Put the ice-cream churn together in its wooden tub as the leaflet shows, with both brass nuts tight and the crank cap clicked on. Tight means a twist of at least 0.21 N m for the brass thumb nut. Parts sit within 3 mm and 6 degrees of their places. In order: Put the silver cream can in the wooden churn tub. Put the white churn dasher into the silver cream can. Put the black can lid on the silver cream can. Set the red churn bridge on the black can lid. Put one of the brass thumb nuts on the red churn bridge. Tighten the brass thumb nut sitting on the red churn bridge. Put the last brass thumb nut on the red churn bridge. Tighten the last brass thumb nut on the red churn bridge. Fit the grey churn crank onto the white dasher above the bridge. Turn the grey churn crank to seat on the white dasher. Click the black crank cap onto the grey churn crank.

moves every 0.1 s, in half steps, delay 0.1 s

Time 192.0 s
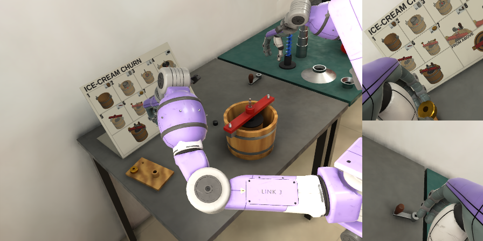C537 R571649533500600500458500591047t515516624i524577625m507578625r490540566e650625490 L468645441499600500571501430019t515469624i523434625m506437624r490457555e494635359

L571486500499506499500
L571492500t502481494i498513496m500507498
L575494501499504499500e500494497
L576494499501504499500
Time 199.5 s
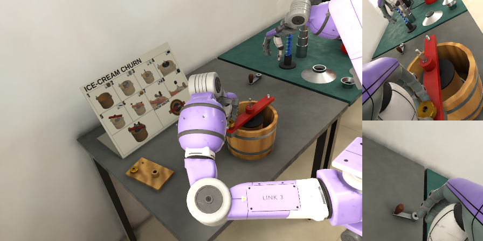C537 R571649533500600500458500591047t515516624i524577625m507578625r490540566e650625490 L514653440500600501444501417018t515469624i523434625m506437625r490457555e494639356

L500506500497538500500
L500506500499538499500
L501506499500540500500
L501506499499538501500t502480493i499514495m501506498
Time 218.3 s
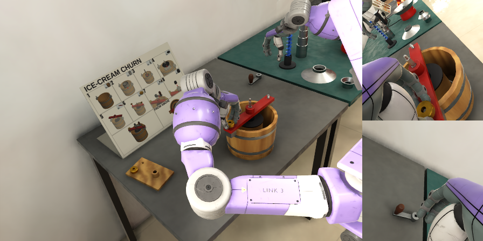C537 R571649533500600500458500591047t515516624i524577625m507578625r490540566e650625490 L514653440500600500423501436019t515469624i523434625m505437625r490457556e494633358

L500500500499538501500t500478492i499512496m501510496
L499500501500528500500t500480493i499512497m501509496
L500500500500514500500t499487496i499508498m501506498
L500500500i499507498m500506498
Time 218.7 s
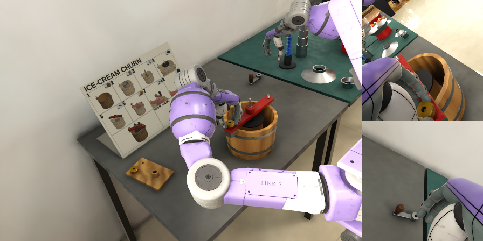C537 R571649533500600500458500591047t515516624i524577625m507578625r490540566e650625490 L514653440501600500413501450019t515470624i524435625m506436625r490457556e495633363

Lt499488497
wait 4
L497500500
hold
Lt500486496
Lt501484495i498508498m500508497
Lt501483494i498509497
Lt500491498i499505499m500504499
Lt500501500i501500500m499500500
Li500499500m500499500
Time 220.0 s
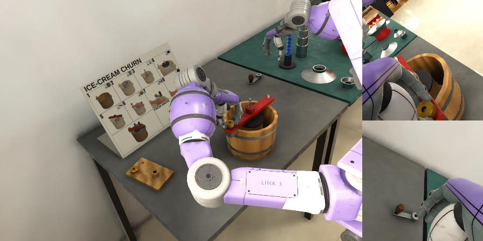C537 R571649533500600500458500591047t515516624i524577625m507578625r490540566e650625490 L514653440500600500414500450023t515471624i525433625m506434625r490457556e495633363

Lt500502500i500499500m500499500
Lt500502500i500498500m500498500
Lt500503500i500498500m500498500
Lt500508500i499492500m500492500r500501504
Lr500502506
Li499496500m500495500r500503507
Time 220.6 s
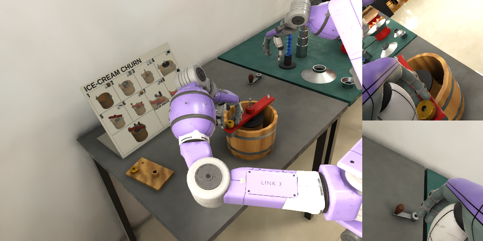C537 R571649533500600500458500591047t515516624i524577625m507578625r490540566e650625490 L514653440500600500414500450037t515478624i524426625m506427625r490458559e495633363

Lr500501505
Lt500501500i500501500r500500504
Li500501500
Lr500500502
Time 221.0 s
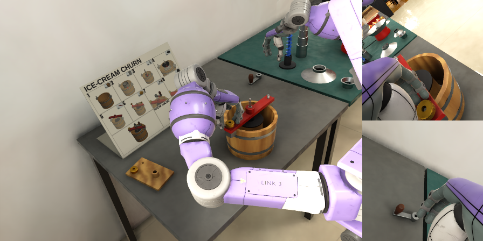C537 R571649533500600500458500591047t515516624i524577625m507578625r490540566e650625490 L514653440500600500414500450039t515480624i524426625m506426626r490460565e495633363

hold
hold
L500502500500488500500
L500502500500472500500
L501500499500456500500
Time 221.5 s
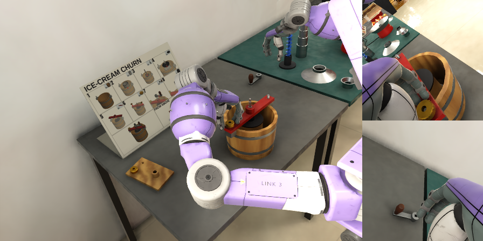C537 R571649533500600500458500591047t515516624i524577625m507578625r490540566e650625490 L514653440500600500421500438039t515480624i524426625m506426626r490460566e495633361

L501498499500444500500
L501498499500438500500e498488449
L500500500500434500500
L500500500500436500500
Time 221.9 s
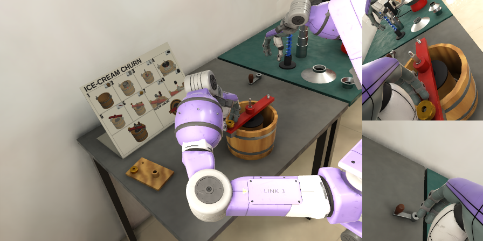C537 R571649533500600500458500591047t515516624i524577625m507578625r490540566e650625490 L514653440500600499451499413039t515480624i524426625m506426626r490460566e494631352

L500500500500436500500
L501500499503436500500
L501498499503436500500
L501498499500436500500
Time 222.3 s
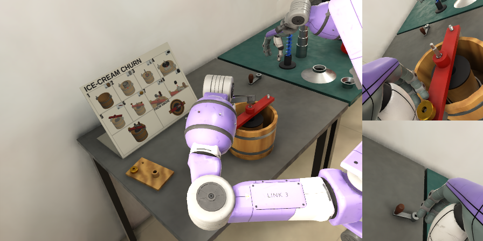C537 R571649533500600500458500591047t515516624i524577625m507578625r490540566e650625490 L514653439500600500497500400039t515480624i524426625m506426626r490460566e494629347

L500500500499436499500e500480508
L501500501500436500500
L503500500500438500500
L503498500500436500500
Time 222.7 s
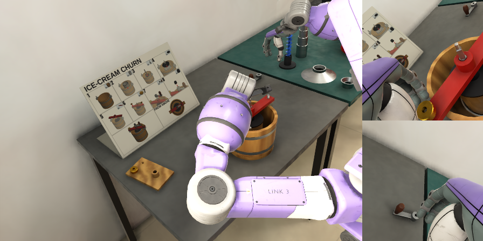C537 R571649533500600500458500591047t515516624i524577625m507578625r490540566e650626490 L514653439500600500543500409039t515480624i524426625m506426626r490460566e494625350

L500500500500436500500
L500500500500438500500e506476544
L500500500500438500500
L501500499500448500500
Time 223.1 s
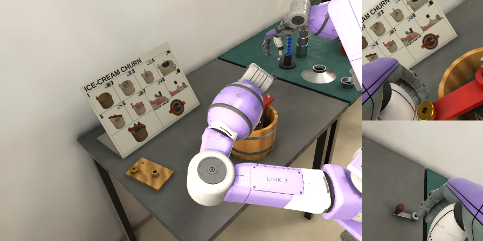C537 R571649533500600500458500591047t515516624i524577625m507578625r490540566e650625490 L514653439500600500579500439039t515480624i524426625m506426626r490460566e496621360

L501502501499464501500
L501500501499482501500
L500500500500494500500
hold
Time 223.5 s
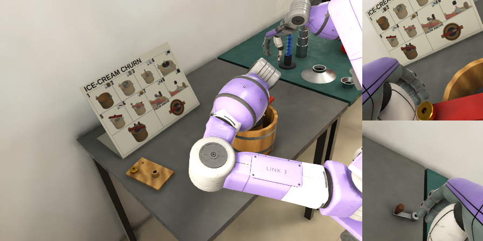C537 R571649533500600500458500591047t515516624i524577625m507578625r490540566e650625490 L515653439500600500588500453039t515480624i524426625m506426626r490460566e497619364

L500500500
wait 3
L501500501
hold
hold
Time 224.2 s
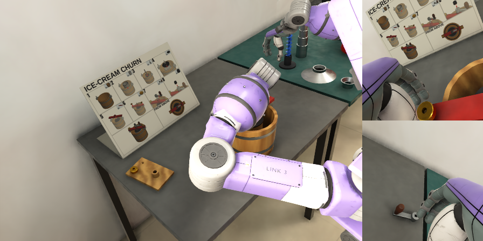C537 R571649533500600500458500591047t515516624i524577625m507578625r490540566e650625490 L515653439500600500588500453039t515480624i524426625m506426626r490460566e497619365

hold
Lt500495500i500506500m500506500
Lt500489500i500511500m500511500
Lt501495499i500503499m500503499
Lt502481495i499509498m500509497r500500498
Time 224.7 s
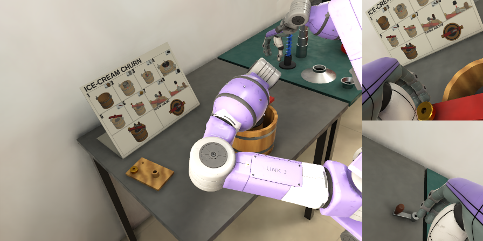C537 R571649533500600500458500591047t515516624i524577625m507578625r490540566e650625490 L515653439500600500588500453024t515473624i524434625m506434625r490460566e497619365

Lt500502500i500504500m500503500r500501500
Lt501487497i499508499m500508498r500500499
Lt503471489i498515495m499513494r500500497
Lt505460481i497519492m499517491
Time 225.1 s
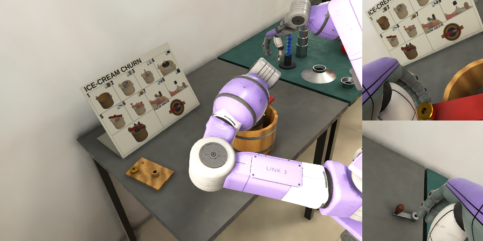C537 R571649533500600500458500591047t515516624i524577625m507578625r490540566e650625490 L515653439500600500588500453019t515471624i523436625m506437624r490460563e497619365

Lt504464483i498517493m499515493r500500497
Lt504465485r500500497
Lt504469487i498516495m500514495
Lt503472489i497514495m500512495r500499497
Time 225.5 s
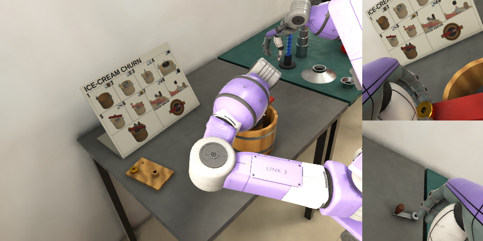C537 R571649533500600500458500591047t515516624i524577625m507578625r490540566e650625490 L515653439500600500588500453018t515470624i525437625m506437624r490460560e497619365

Lt503475491i497512496m500510496r500499497
L500500500t502479493i498511497m500509497
Lt502482494i498509497m500507497r500499498
Lt502483495i499509498m500507498
Lt501485496i498508498m500506498r500499499
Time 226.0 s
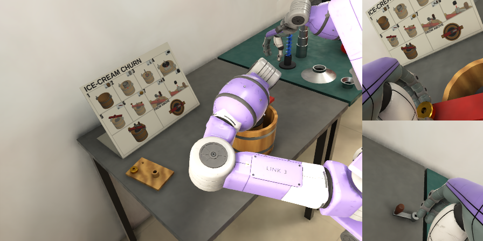C537 R571649533500600500458500591047t515516624i524577625m507578625r490540566e650625490 L515653439500600500588500453020t515471624i523436625m506437625r490458556e497619365

Lr500499499
hold
L500500500499506499500
L500500500500514500500
L500500500500526500500
L500500500500540500500
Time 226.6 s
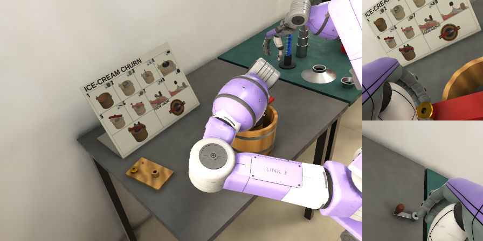C537 R571649533500600500458500591047t515516624i524577625m507578625r490540566e650625490 L515653439500600500585500447020t515471624i523436625m506437625r490457556e496620362

L500500500500546500500e495506461
L500500500500548500500
L500500500500548500500
L499500501500546500500
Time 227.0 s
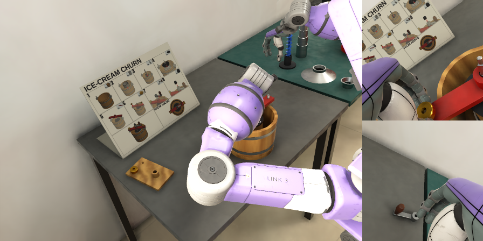C537 R571649533500600500458500591047t515516624i524577625m507578625r490540566e650626490 L515653439500600500562500422020t515471624i523435625m506437625r490457556e495623354

L499500501501546499500
L499500501501548499500
L500502500500548500500
L500502500500548500500
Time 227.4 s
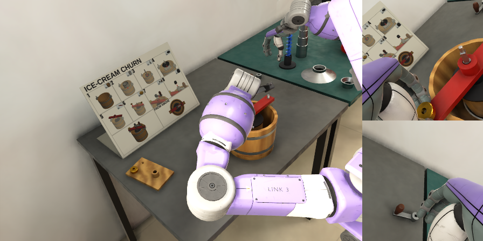C537 R571649533500600500458500591047t515516624i524577625m507578625r490540566e650626490 L515653439500600500531500405020t515471624i523436625m506437625r490457556e494626349

L500502500500548500500
L500500500500548500500e500506492
L500500500500548500500
L499502501500548500500
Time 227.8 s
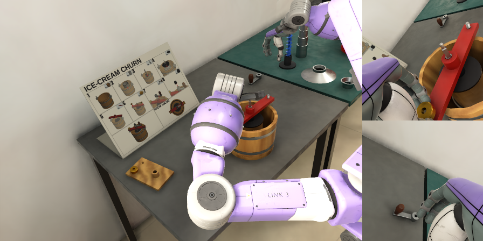C537 R571649533500600500458500591047t515516624i524577625m507578625r490540566e650625490 L515653440500600500497500400020t515471624i523436625m506437625r490457556e494628347

L499502501500548500500
L500502500500548500500
L500502500500548500500
L499500501500548500500
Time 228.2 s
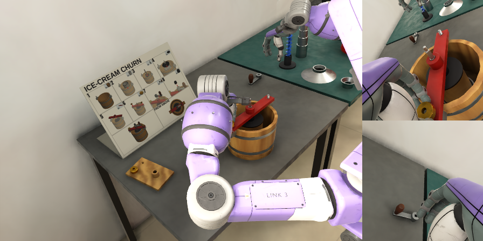C537 R571649533500600500458500591047t515516624i524577625m507578625r490540566e650626490 L515653440500600501462501407020t516471624i523436625m506437625r490457556e494631350

L499502501499548501500e500502530
L499502501499548501500
L499502501500548500500
L499502501500548500500
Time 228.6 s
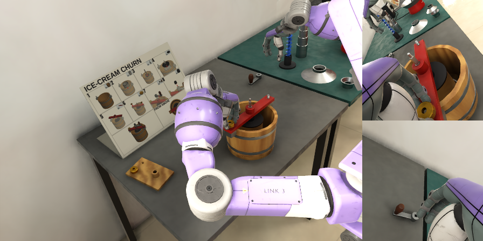C537 R571649533500600500458500591047t515516624i524577625m507578625r490540566e650626490 L515653440500600500432500427020t516471624i523436625m506437625r490457556e494632357

L497502500499542501500t499484495
L497502500499534501500
L497502500500520500500
Lt499484495i499510497
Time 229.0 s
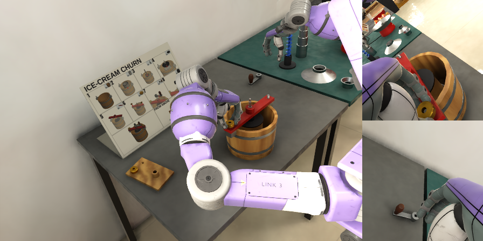C537 R571649533500600500458500591047t515516624i524577625m507578625r490540566e650626490 L514653440500600500414500449020t516471624i523435626m506437625r490457556e495633363

hold
L499502499499500501500
hold
hold
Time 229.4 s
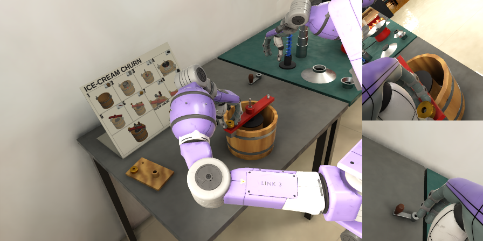C537 R571649533500600500458500591047t515516624i524577625m507578625r490540566e650626490 L514653440500600500413500450019t515471624i524435625m506437625r490457556e495633363

Lt500492498i499505499m500504499
Lt501500500i500500501m500501500
Lt500501500i500499500m500499500
L499502501t500502500i500499500m500498500
Lt500502500i500498499m500498500
Lt500503500i500498500m500498500
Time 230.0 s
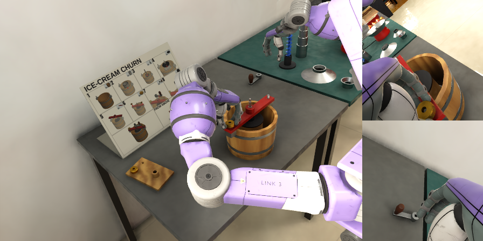C537 R571649533500600500458500591047t515516624i524577625m507578625r490540566e650626490 L514653440500600500413500450024t516473624i524433626m506434625r490457556e495633364

Lt500507500i500492499m500492500r500501504
Lr500502506
Li500495500r500503507
Li500499500r500501505
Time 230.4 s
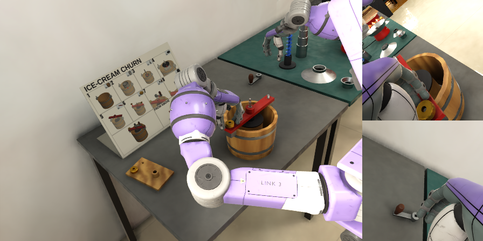C537 R571649533500600500458500591047t515516624i524577625m507578625r490540566e650626490 L514653440500600500413500450038t516479624i524425625m506427625r490459561e495633364

Lr500500504
Lt499501500
Lr500500502
hold
hold
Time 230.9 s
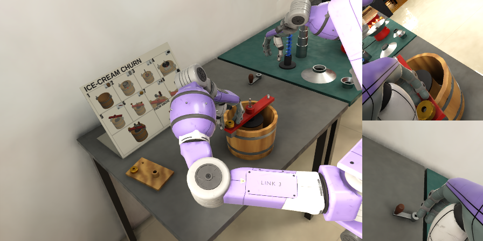C537 R571649533500600500458500591047t515516624i524577625m507578625r490540566e650626490 L514653440500600500413500450039t515480624i524426625m506426625r490460566e495633364

L500500500500486500500
L500500500500472500500e497492470
L501498499500456500500
L501498499500442500500
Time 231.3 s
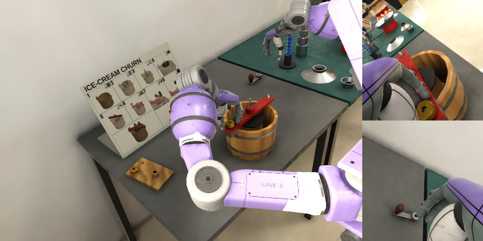C537 R571649533500600500458500591047t515516624i524577625m507578625r490540566e650625490 L514653440500600500424500435039t515480624i524426625m506426625r490460566e494631359

L501500499500436500500
L500498500501436499500
L500498500501438499500
L501500499500436500500
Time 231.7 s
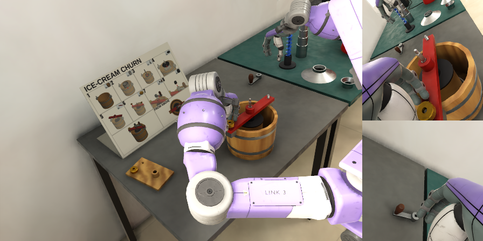C537 R571649533500600500458500591047t515516624i524577625m507578625r490540566e650625490 L514653440500600500468500405039t515480624i524426625m506426625r490460566e494630350

L501502499500438500500e502482477
L500500500500438500500
L500500500500436500500
L503500500500436500500
